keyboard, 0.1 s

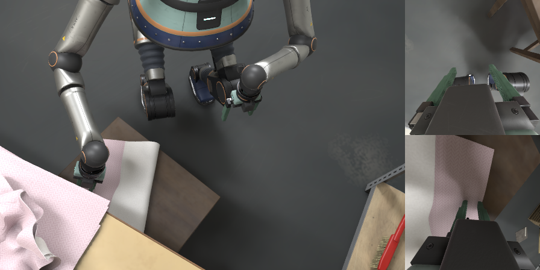R -227 1170 318, -25 96 -14, -97 -24 9, 24. L 239 1094 560, 0 100 0, -96 0 -28, 80. Camera 1629, 10 91 40, 99 -11 0

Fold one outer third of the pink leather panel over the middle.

R> d2 r1 j3 x5
